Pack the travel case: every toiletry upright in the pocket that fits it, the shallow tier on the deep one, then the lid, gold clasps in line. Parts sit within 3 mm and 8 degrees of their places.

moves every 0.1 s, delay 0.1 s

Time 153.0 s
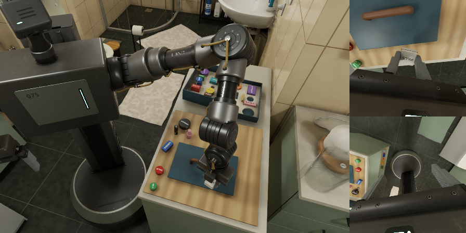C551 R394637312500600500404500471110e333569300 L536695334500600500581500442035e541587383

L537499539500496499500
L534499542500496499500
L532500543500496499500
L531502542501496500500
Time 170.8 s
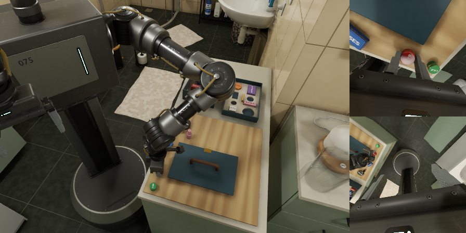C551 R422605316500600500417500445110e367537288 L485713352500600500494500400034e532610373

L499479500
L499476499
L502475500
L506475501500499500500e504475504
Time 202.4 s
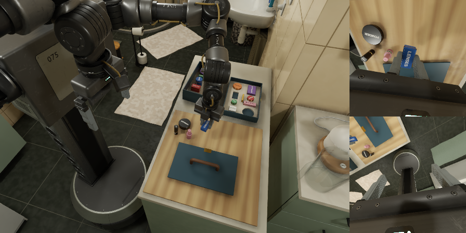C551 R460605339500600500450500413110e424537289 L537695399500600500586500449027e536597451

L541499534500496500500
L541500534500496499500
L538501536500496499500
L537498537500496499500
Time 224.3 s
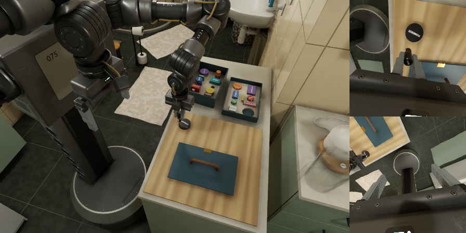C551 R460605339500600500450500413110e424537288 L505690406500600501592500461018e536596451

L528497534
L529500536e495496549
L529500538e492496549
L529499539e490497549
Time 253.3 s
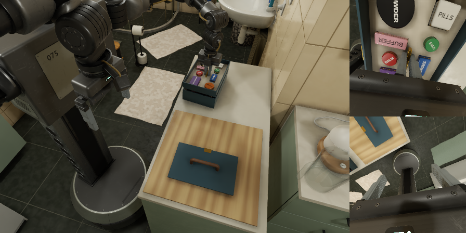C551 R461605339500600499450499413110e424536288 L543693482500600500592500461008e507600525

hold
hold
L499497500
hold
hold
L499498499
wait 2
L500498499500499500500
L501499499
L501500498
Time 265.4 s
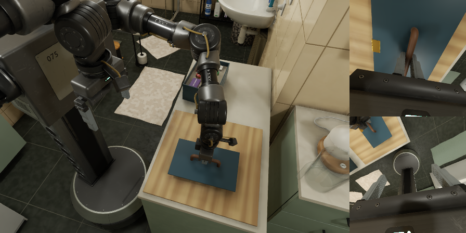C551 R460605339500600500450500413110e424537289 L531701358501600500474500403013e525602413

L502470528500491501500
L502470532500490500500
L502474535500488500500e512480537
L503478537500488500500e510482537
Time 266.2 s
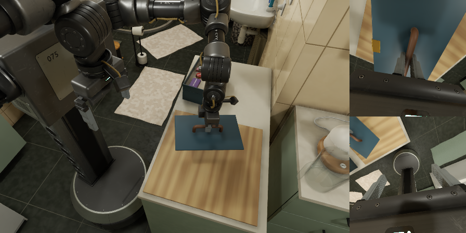C551 R460605339500600500450500413110e424537289 L533681385500600500505500400013e534587441

L502492541501487501500e502495540
L503493541500486501500e501497541
L504496542500486500500e499499542
L505496542500486500500e497499541
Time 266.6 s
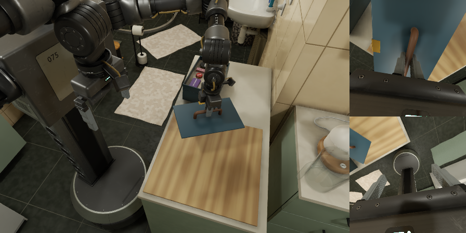C551 R460605339500600500450500413110e424537289 L534677402500600500525500403013e535584458

L504497543501486500500e495500542
L503496543500486500500e493500542
L503498543500486500500
L504498542500486500500
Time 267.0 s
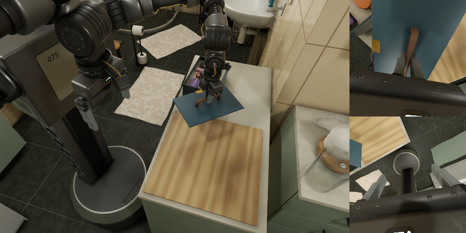C551 R460605339500600500450500413110e424537289 L536676420500600500544500410013e533584476

L504500542501486500500
L504498542501486500500
L505499542500486500500
L505500542500486500500
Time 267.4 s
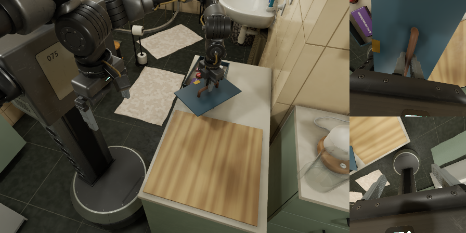C551 R461605339500600500450500413110e424537288 L538676437500600500562500421013e528586493

L505500541500486500500
L504499540501486500500
L504499539501487500500e481503530
L504499537500487500500e481503526
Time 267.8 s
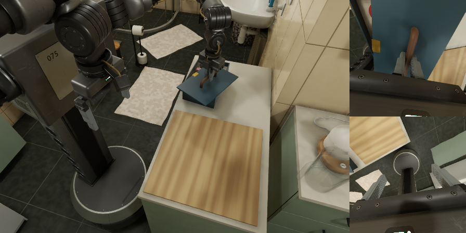C551 R460605339500600500450500413110e424537288 L540676453500600500575500433013e520589508

L505500534500488500500
L505501533500489500500
L505503531500491500500
L503504527501492500500
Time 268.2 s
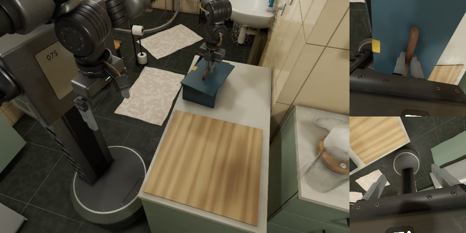C551 R460605339500600500450500413110e424537288 L542676470499600500586501450013e512591519

L501505521501493500500
L500506516500494500500
L500506511500496500500
L499506508500497499500
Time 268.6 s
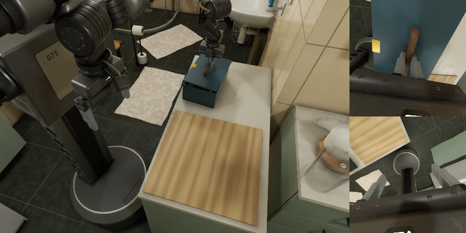C551 R461605339500600500450499413110e424537288 L543679479499600500591501459013e507593524

L499504505
L499503503500499500500
hold
hold
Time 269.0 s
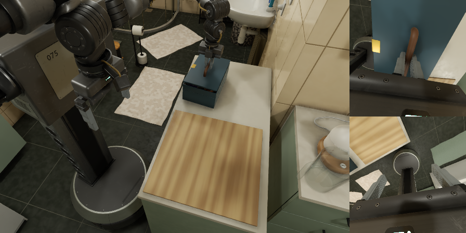C551 R460605339500600499450499413110e424537288 L543681482500600500592500462013e506594526

hold
hold
hold
L499498500
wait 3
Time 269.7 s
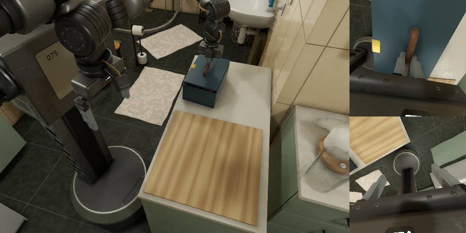C551 R460605339500600499450499413110e425537288 L543681482500600500592500462013e506594526

L500500499
L500501499
L500503499
L500503500
L499503500
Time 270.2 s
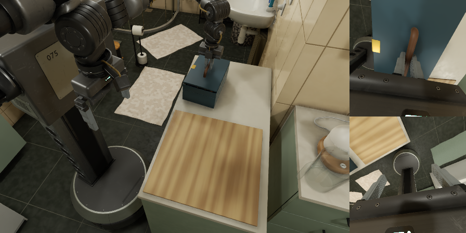C551 R460605339500600499450499413110e425537288 L543682482499600500592501462013e506594525

L499502499
L499502499
hold
L500500500
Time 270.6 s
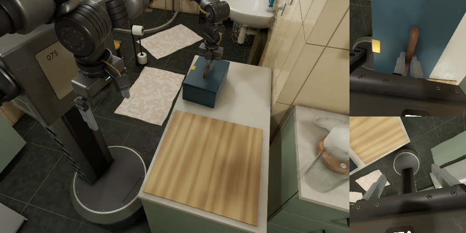C551 R460605339500600499450499413110e425537288 L543684481500600500592500462013e507595525

hold
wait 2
L499499499
L499500499501500500500
hold
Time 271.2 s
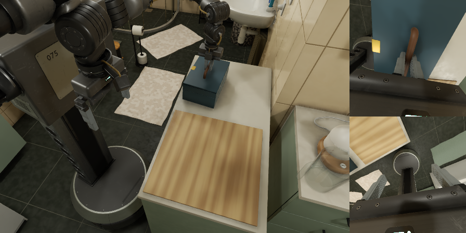C551 R460605339500600499450499413110e425537288 L543684481500600500592500462013e507595525

L499501500
L499501500
L499501501
hold
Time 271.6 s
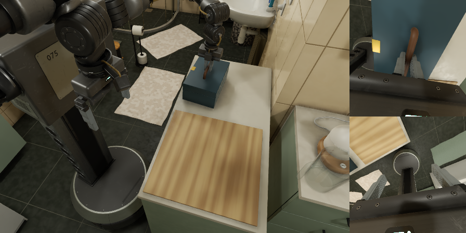C551 R461605339500600499450499413110e425537288 L543685481500600501592501462013e507595525

hold
hold
L500501500500500500523
hold
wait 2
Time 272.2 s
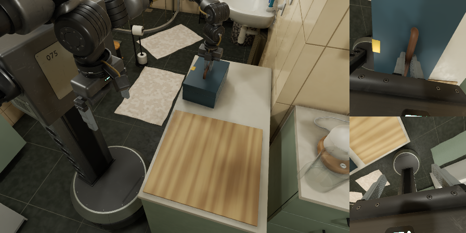C551 R460605339500600500450500413110e425537288 L542685481500600501592501462013e507595525

hold
hold
L499498499
L499496499
L500492499
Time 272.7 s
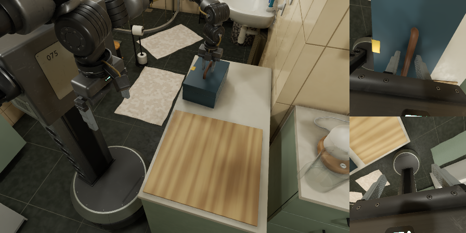C551 R460605339500600499450499413110e425537288 L542685481500600501592501462036e507595525

L500486500
L500480501500500500534
L498476500
L496474496e497490502
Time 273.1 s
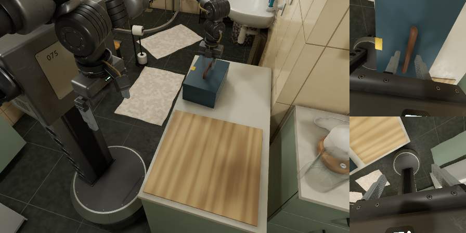C551 R461605339500600499450499413110e425537288 L542680481500600501592501462041e506594526

L492474493e499483499
L488475491e498479499
L482478488e498479499
L476481485e498482499
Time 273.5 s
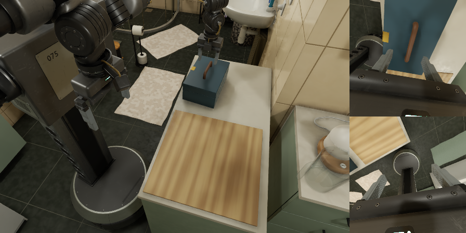C551 R460605339500600499450499413110e424537289 L540670480500600501592500462070e505588526

L473484482e500484497
L473488482e501488496
L476490483
L478491484
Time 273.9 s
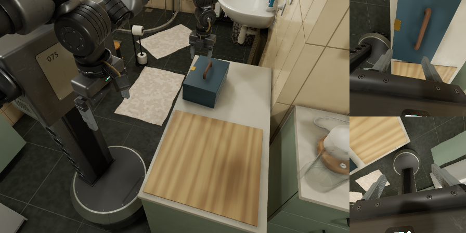C551 R460605339500600499450499413110e424537289 L529662472500600501592500462070e505582525

L482493486
L486496489
L489498492
L493499495
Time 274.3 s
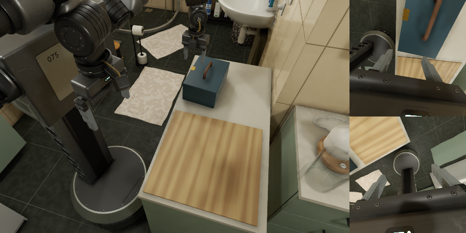C551 R460605339500600499450499413110e424537289 L521659467500600501592500462070e506578523

L497499497
hold
hold
hold
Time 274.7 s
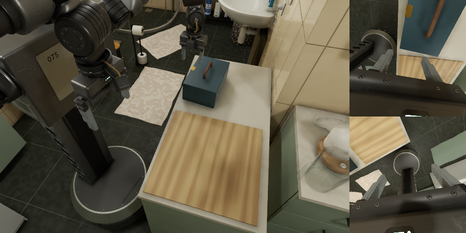C551 R460605339500600499450499413110e424537289 L519659465500600501592501462070e507577522

hold
hold
hold
hold
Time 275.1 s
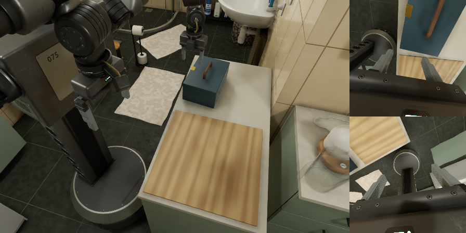C551 R460605339500600499450499413110e424537289 L519659465500600501592501462070e507577522

hold
hold
hold
hold
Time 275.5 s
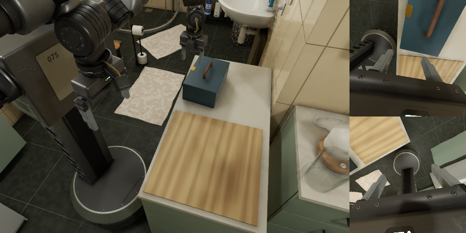C551 R460605339500600499450500413110e424537289 L520659465500600501592501462070e507577522

done
